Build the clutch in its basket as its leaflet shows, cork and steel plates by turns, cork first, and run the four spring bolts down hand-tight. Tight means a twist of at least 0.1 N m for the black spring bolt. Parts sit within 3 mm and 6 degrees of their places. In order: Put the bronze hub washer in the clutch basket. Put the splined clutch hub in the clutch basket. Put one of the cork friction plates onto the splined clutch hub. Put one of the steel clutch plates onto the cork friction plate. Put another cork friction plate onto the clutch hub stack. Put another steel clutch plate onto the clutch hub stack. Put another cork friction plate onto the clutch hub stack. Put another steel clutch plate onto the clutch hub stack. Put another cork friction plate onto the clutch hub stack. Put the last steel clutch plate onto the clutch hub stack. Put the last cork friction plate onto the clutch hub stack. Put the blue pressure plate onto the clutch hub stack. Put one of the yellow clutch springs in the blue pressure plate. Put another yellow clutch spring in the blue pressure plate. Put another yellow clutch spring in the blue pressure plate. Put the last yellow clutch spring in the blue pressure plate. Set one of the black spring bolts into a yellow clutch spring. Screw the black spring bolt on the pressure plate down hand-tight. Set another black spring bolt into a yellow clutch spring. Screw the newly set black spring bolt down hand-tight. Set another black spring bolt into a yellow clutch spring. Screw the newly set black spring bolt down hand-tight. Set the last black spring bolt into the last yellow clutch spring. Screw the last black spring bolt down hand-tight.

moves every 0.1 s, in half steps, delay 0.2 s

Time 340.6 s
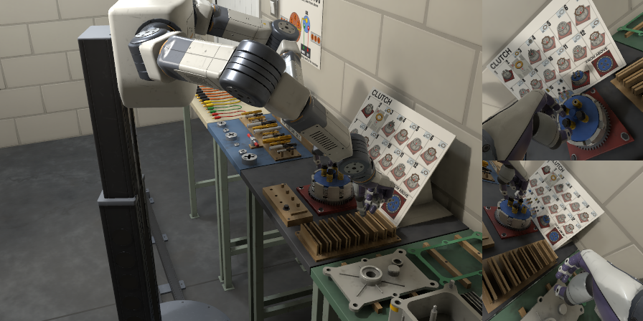C528 R576685527500600500572500569010t515534624i523559625m506559626r490540566l479539559e506581482 L562695609499600499413498451012t515472624i515434626m507456573r490460565l479461559e531618677

L500500500504378500500t500491500e485542419
L498502499502384501500t500496500i501506500
L498500499502424501500t500496500i501505500
L497500501502466501500i501505499
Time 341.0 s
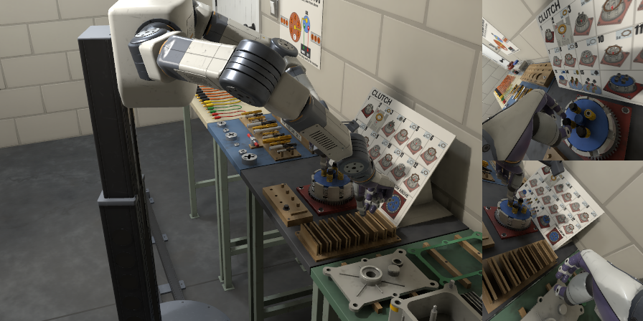C528 R576684527500600500572500569010t515534624i523559625m506559626r490540566l479539559e506581482 L561695609500600499478499402004t515467624i515439626m507456574r490460566l479461559e529628661

Lt501491497i502512496m500500498r500500498l500500499
L500500500500508500500t502484494i503518492m500500497r500500497l500500497
L501500498498548499500t502482493i503519492m500500497
L501500498498590499500t502481493i503519492m500500497r500500497e515470553
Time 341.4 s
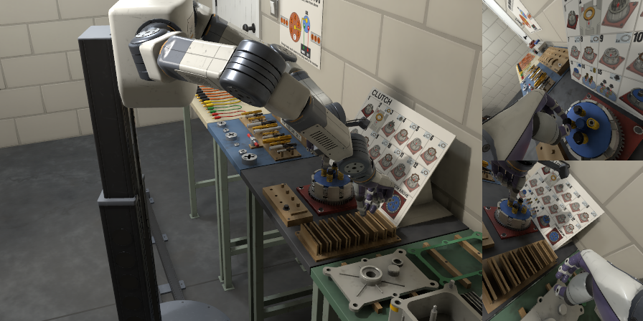C528 R576684527500600500572500569010t515534624i523559625m506559626r490540566l479539559e506581482 L561695609499600500502500400001t515465624i516442626m507456573r490460565l479461559e527631655

L500500500498616499500m500500497r500500497l501499498
L500498500500622500500m500500497l501499498e517448577
L501498498499624502500m500500497r500500497l501499498
L501500498499624502500m500500497l500500498e507442586
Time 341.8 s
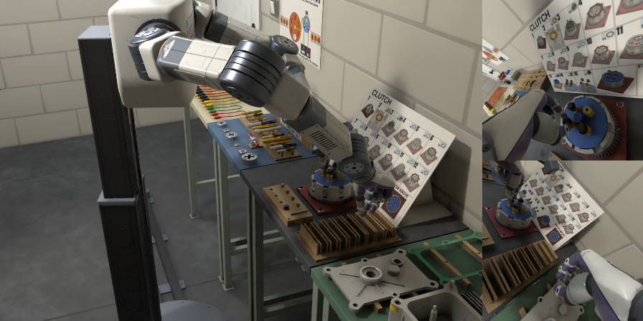C528 R575684527500600500572500569010t515534624i523559625m506559626r490540566l479539559e506581482 L561696609500600500445499416000t515464624i518442625m507456569r491460562l479460556e530626663

L501500498497622501500m500500497r499500497l500500498
L499498497497620501500e496440586
L499498497497622501500t505482493m500500497r500499498l500499498
L499498497497616501500e492436565
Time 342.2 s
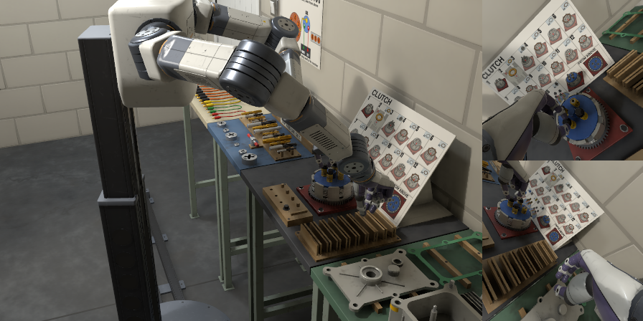C528 R576684527500600500572500569010t515534624i523559625m506559626r490540566l479539559e506581482 L561696609499600500401499485000t514464624i518442625m507456565r490460559l479460553e531616679

L498498499497576501500
L499498497497532501500t503486496i500514495m500499500
Lt501495499i500505499
L499498497500498500500t499501500i500499500m500500501
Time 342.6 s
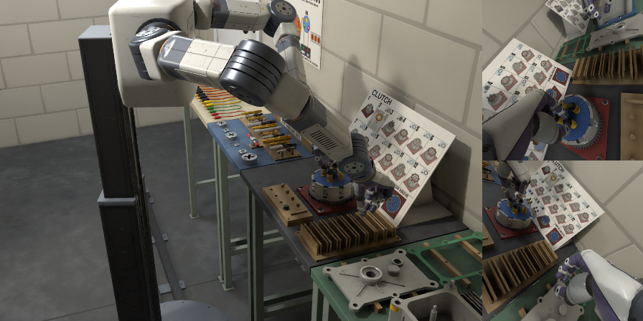C528 R576684528500600500572500569010t515534624i523559625m506559626r490540566l479539559e506581482 L561696609499600501412498547000t515464624i518442625m507456563r491459557l479459552e530605691

Lt500503500i501497500
L498500499500490500500t500505500i501495500
L500502500500454500500t501506500i499494500m500501505r499500503l500501504e500530484
L500502500500412500500t501504500i498496500m500500506r500501504l500501503e506548459
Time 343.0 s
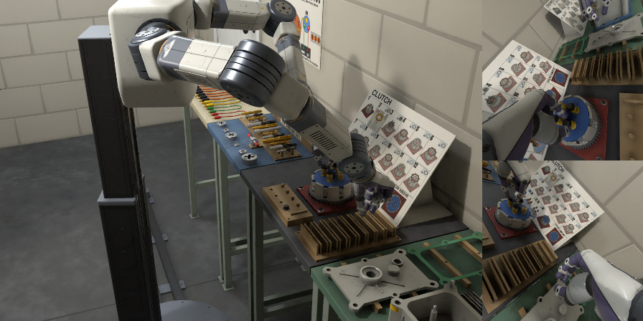C528 R576684527500600500572500569010t515534624i523559625m506559626r490540566l479539559e506581482 L561695609499600501412498548003t514467624i518440626m507456564r491459557l479459552e530605692

L500500500500384500500m500500506r499499505
L500500500503376499500i498499500m499500506r500500505l501502503e509560419
L500500500503376499500m500500502r500500504l501502503
L500500500503376499500m500500502r500501503e500554407
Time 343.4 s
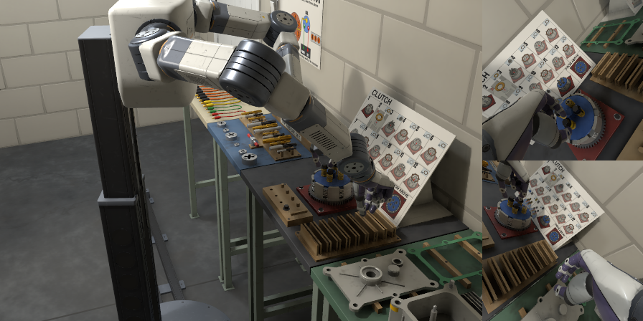C528 R576685527500600500572500569010t515534624i523559625m506559626r490540566l479539559e506581482 L561695609498600499400498491011t515472624i516435626m507456570r490459562l478460555e531612686

L500502500503376499500m500500502r500500502l500500502
L500502500504376500500t500496500i500506500l500499502e489548409
L497502501503376502500
L498500499502384501500t500496500i501507499
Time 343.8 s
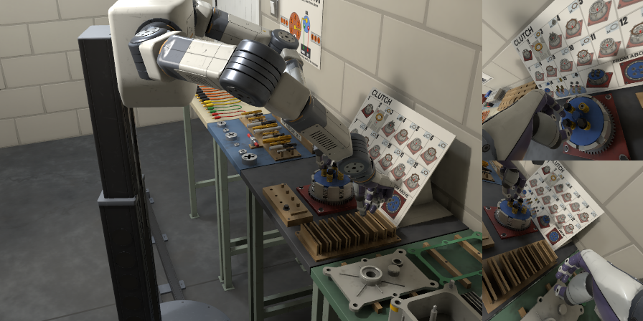C528 R576684527500600500572500569010t515534624i523559625m506559626r490540566l479539559e506581482 L562695609500600499440499420011t515472624i515434626m506457573r490460565l479462558e530623669

L497500501502422501500t500496500i501505499
L497502501503466499500i500502499
Lt500497500i500501500
L500500500500506500500t500498499i500504499
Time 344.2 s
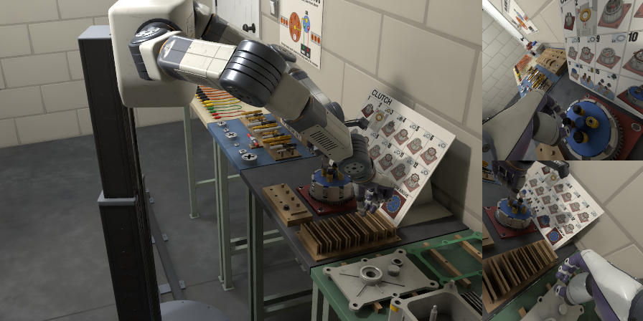C528 R576685527500600500572500569010t515534624i523559625m506559626r490540566l479539559e506581482 L561695609499600500501500400003t515467624i516440625m506457574r490460566l479461559e527631656

L501500498500540500500t501491497i502512496m500500498r500500498l500500498e510484522
L503500499500576500500t501484494i503519493m500500497r500500497
L500498500498596499500t502483494i504520492m500500497l501500497
L500498500497602501500m500500497r500500497e514462566
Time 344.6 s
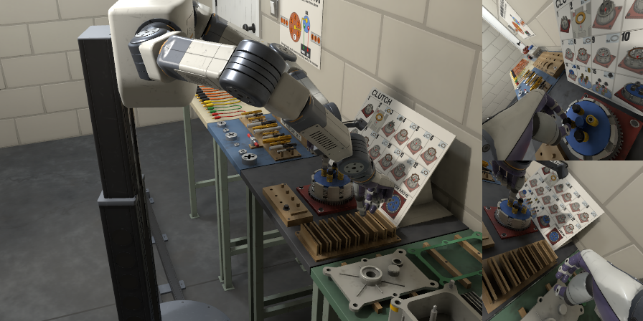C528 R576685527500600500572500569010t515534624i523559625m506559626r490540566l479539559e506581482 L561696609500600500485500401001t515465624i516441625m506456573r490460565l479461558e528631656

L500498500499602502500t502483494m500500497r500500497l501499498
L501498498499602502500m500500497l500500498e510452569
L502500497497602501500m500500497r500500497l500500498
L499500497497600501500e501452573
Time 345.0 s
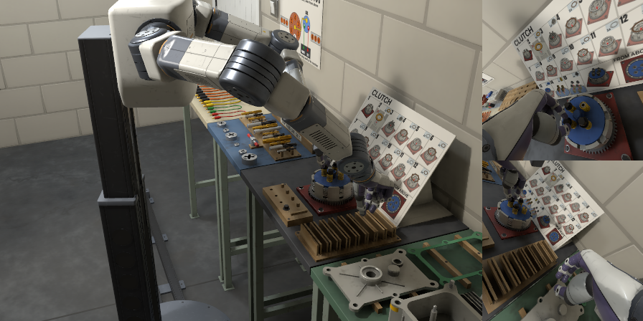C528 R576684528500600500572500569010t515534624i523559625m506559626r490540566l479539559e506581482 L561696609499600500425499433000t515464624i519442625m506456569r490460561l479460556e530624669

L499498497498590499500m500500497r500499497l500499498
L499498497498576499500
L499498497497560501500m500500497r500499498l500499498e495470539
L499500497499548502500
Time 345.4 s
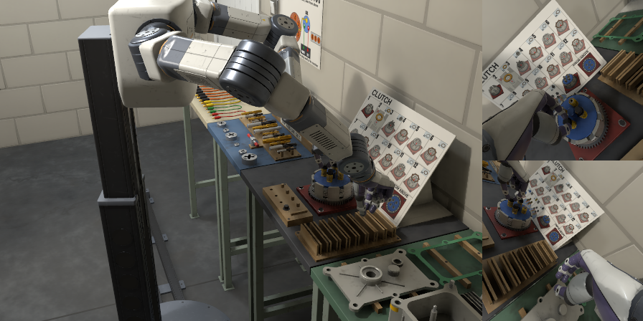C528 R576684528500600500572500569010t515534624i523559625m506559626r490540566l479539559e506581482 L561696609499600500400499492001t517465624i519442625m506456566r490459559l479460553e531615682

L501500503500528500500t502484494m500499498r499499498l500499499
Lt501489496i500509496r500499499
L505500508500498500500t500499500i499498501m500500505r500502502l500501502
Lt499511502i498487503m500502507r500502507l501502505
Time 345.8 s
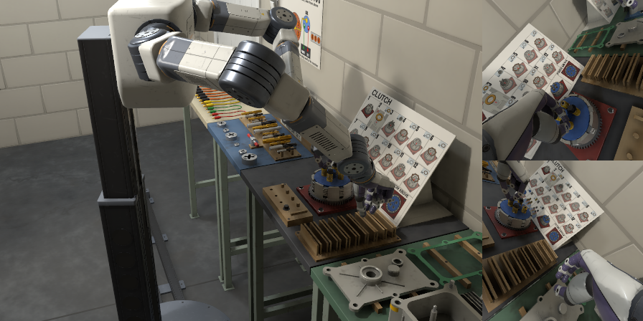C528 R575684527500600500572500569010t515534624i523559625m506559626r490540566l479539559e506581482 L561695608499600500402499521000t516460623i519450622m506456563r490458557l478459552e530610688

Li498485503m500502508r500501506l500501504
L505502508t499509501i496483502m500500506r500500504l500501502
Li496488501m500499504r500500502l500500502
Lt500502500i498497500r500500502
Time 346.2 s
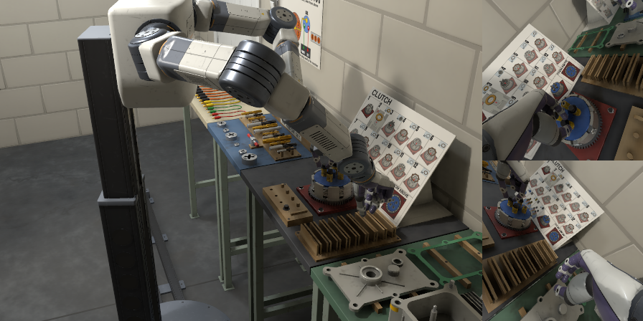C528 R575685527500600500572500569010t515534624i523559625m506559626r490540566l479539559e506581482 L561695608499600500402499520003t516467624i518442625m506457570r490460562l479460555e530610688

Li500501500r500500502l500500503
L500500500500476500500i500503500m500500501r500500502
L501500498500436500500e506530459
L501502498500404500500l501500501
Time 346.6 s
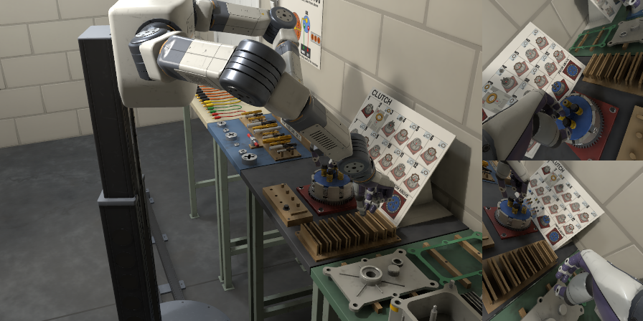C528 R576684528500600500572500569010t515534624i523559625m506559626r490540566l479539559e506581482 L561695609499600500402499518012t515472624i515433625m506457574r490460565l478461558e530610688

L501502498502392501500e505552421
L498502499502388501500
L498500499503390499500e498546417
L497500501503390499500t500495500i501505500
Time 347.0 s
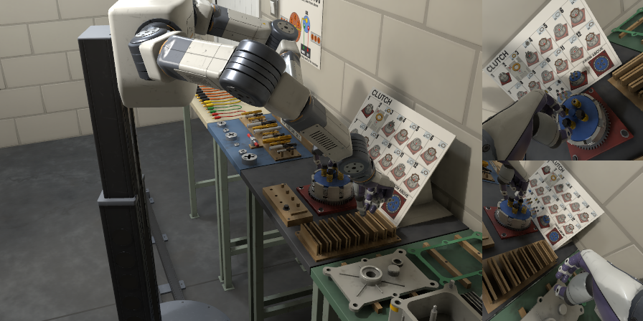C528 R576685527500600500572500569010t515534624i523559625m506559626r490540566l479539559e506581482 L562696609498600499410498457011t515472624i515434625m507457574r490460566l479461559e531618679

L500498500503388499500
L499502502503410502500t500495500i501505500e487532439
L499502502502450501500t500495500i500505500
L501502503t500496500i500505500
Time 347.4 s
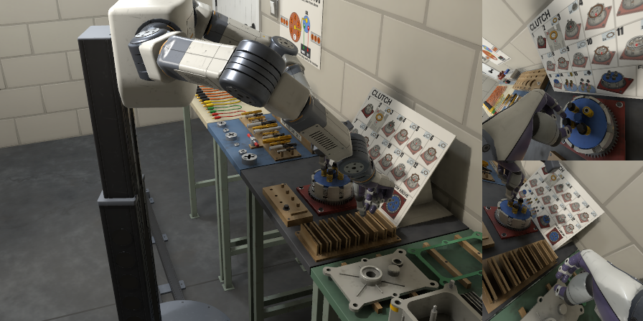C528 R576684527500600500572500569010t515534624i523559625m506559626r490540566l479539559e506581482 L561695609500600499463499407005t515468624i516438626m506457574r490460566l479461559e529627664

L499502502500498500500t500495500i500501500
L499500502t500493497i501508497m500500499
Lt502480492i504520492m500500497r500499498l500500498
L500500500500514500500t503469485i506531484r500500497
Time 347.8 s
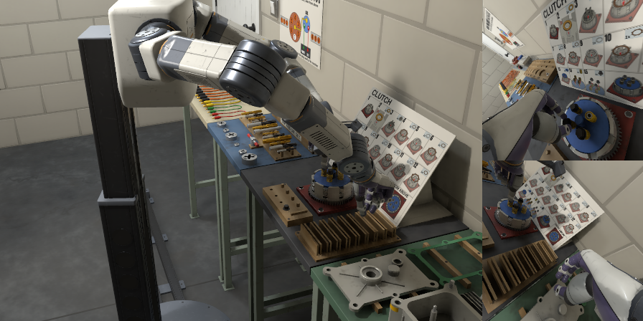C528 R576684527500600500572500569010t515534624i523559625m506559626r490540566l479539559e506581482 L561696609500600499476499403002t515466625i516440626m506457574r490460566l479461559e528629660

L500500500500538500500t504466483i506532482m500500497l501500497
L502500501500558500500i504533482m500500497r500500497
L502500501500566500500i506532483m500500497r500500497l501500498e510472541
L502500501498566499500m500500497r500500497l500500498
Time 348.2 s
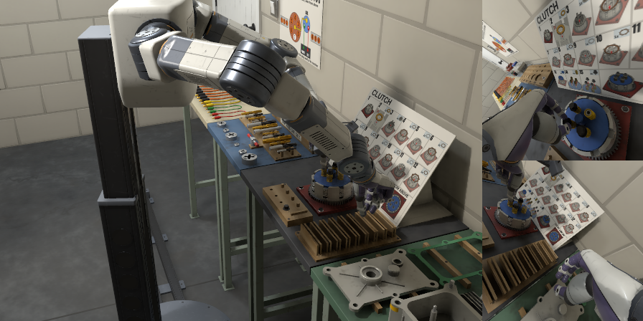C528 R576685527500600500572500569010t515534624i523559625m506559626r490540566l479539559e506581482 L561696609499600500461499408000t517464624i516443625m507456571r490460563l479461557e529628661

L501500498498564499500t500467484m500500497r500500497l500500498
L501500498499562502500
L502500497499560502500t496468484i507533482m500500497r500499497l500499498e506470541
L502500497497558501500
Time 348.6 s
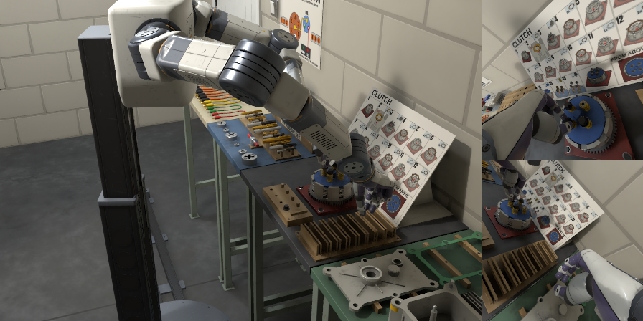C528 R575684527500600500572500569010t515534624i523559625m506559626r490540566l479539559e506581482 L561696609499600500425500433000t522463624i516442625m507456567r491460560l479461554e530623670

L502500497498556499500t494469484m500500497l500499498
L502500497497554501500
L502500497497552501500t493469484m500499498r499499499l500499499e499472537
L501500494497550501500
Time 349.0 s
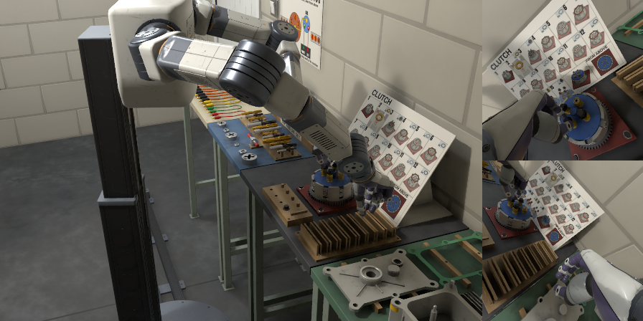C528 R575684528500600500572500569010t515534624i523559625m506559626r490540566l479539559e506581482 L561696610499600500406499467000t523463624i516442625m507456564r491459557l479459552e531618678

L500500496500548500500t491470484i507534481r499499499l500499499
L494502506501544503500t497480489i506529483r500499499
L493500508499542502500r500498499
L495502509499532502500t493508505i499496501m499501512r500502510l501503508e496484523
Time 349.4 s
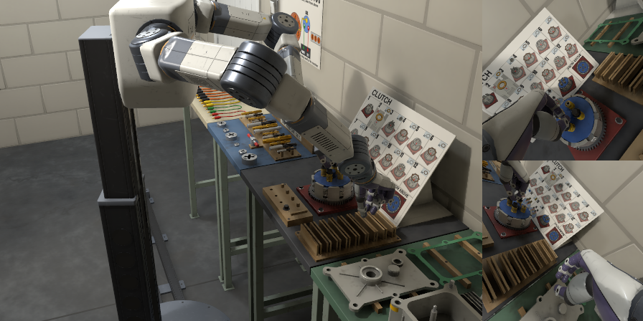C528 R576685527500600500572500569010t515534624i523559625m506559626r490540566l479539559e506581482 L562696608499600500400499500000t522451619i516446624m507455563r490458556l478458551e531613684

L496502507500518500500t492508505r500502510e499486513
L496504507500504500500t492522505i499489501
Lt491526504m500500502r500500502
L495506509501496503500t490530504r500500501l500500501
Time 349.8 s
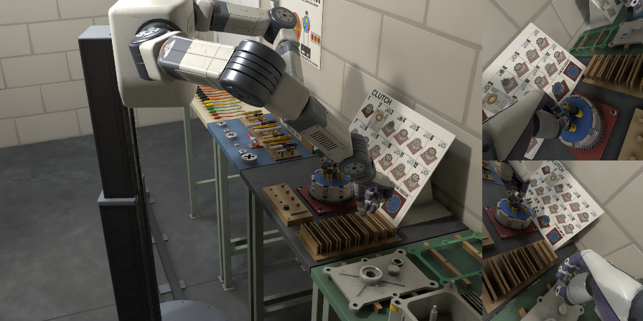C528 R576685527500600500572500569010t515534624i523559625m506559626r490540566l479539559e506581482 L562695608499600500402499519000t523450621i516442625m506457572r490460563l479461557e530610688

L494508510t489530504
Lt494513500
Lt501497500
Lt503491500
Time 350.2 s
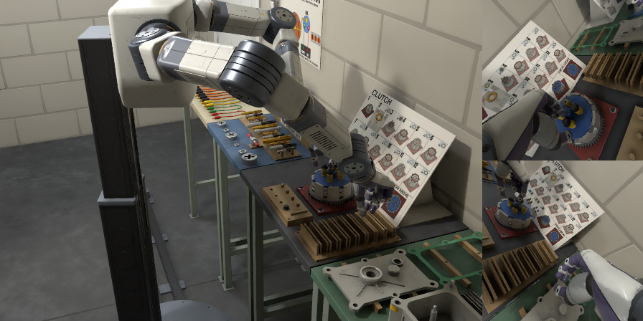C528 R575684528500600500572500569010t515534624i523559625m506559626r490540566l479539559e506581482 L561696609498600500402498518019t512480625i515435626m506457574r490460566l479461560e530610688

hold
hold
L500500500500458500500
L500500500501418498500e506542448
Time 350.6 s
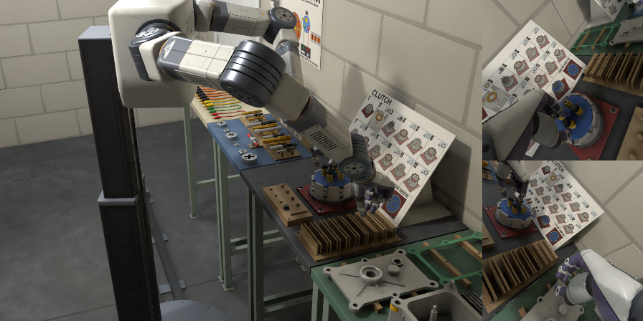C528 R576685527500600500572500569010t515534624i523559625m506559626r490540566l479539559e506581482 L561696609498600500402498518013t514474625i515435626m506457574r490460566l479461560e530610688

L498500499501396498500
L501500498503392499500t500495500i500505500e503548420
L499502497503392499500
L498500499503398499500t500495500i500506500e497542424
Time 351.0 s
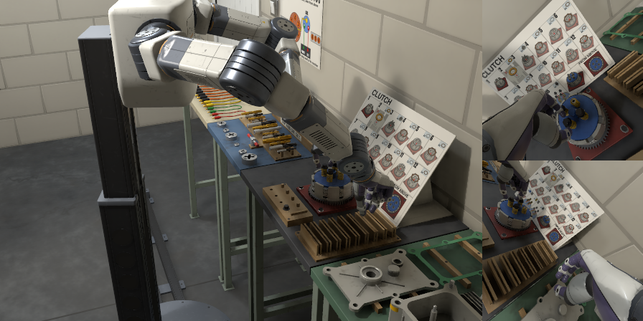C528 R576684528500600500572500569010t515534624i523559625m506559626r490540566l479539559e506581482 L562696609499600499406498466012t515472625i515435626m506457574r490460566l479461560e531617681

L498500499502432501500t500495500i500506500m500500501
L501500498502470501500t500495500i500506500
Lt500495500i500501500
L499500497t501493498i502509497m500500499
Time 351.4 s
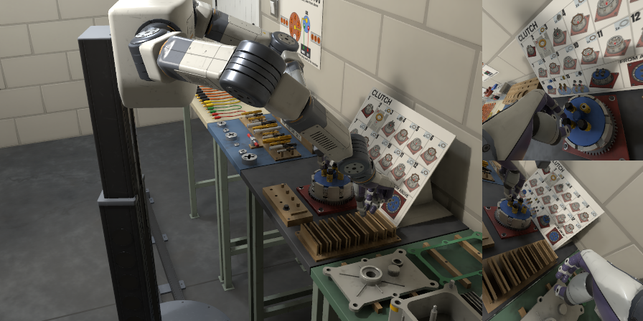C528 R576685527500600500572500569010t515534624i523559625m506559626r490540566l479539559e506581482 L562696609499600499440499420003t515466625i515440626m506457574r490460566l479461560e530625667

L499500497500500500500t502481492i504522491m500500497r500500497l500499498
L501500498500504500500t504470485i507533483l501500497
L501500498500526500500t504468483i507535480m500500497r500500497l501500497
L500500500498550499500t504467484i507535481m500500497r500500497l501499497
